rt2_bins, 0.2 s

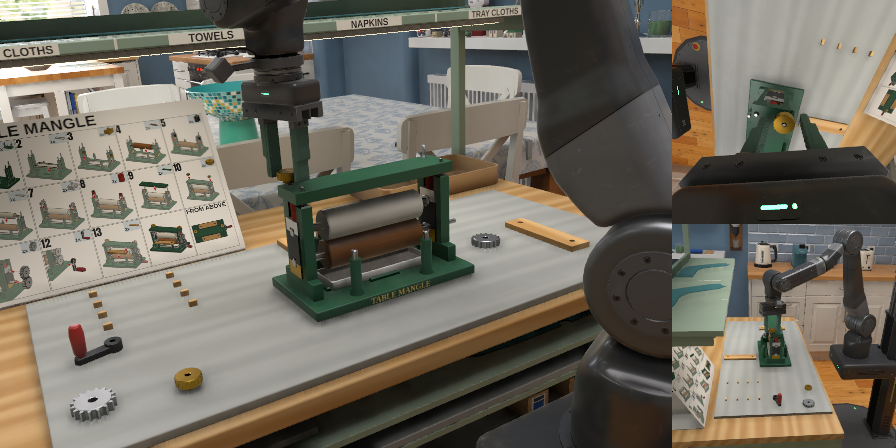R 531 141 983, 0 -1 -100, 96 28 0, 45. Base. Camera -240 480 1184, 84 -44 -32, -49 -87 -7

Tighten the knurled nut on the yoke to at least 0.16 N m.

0 128 128 129 128 128 176 150 128 128 128
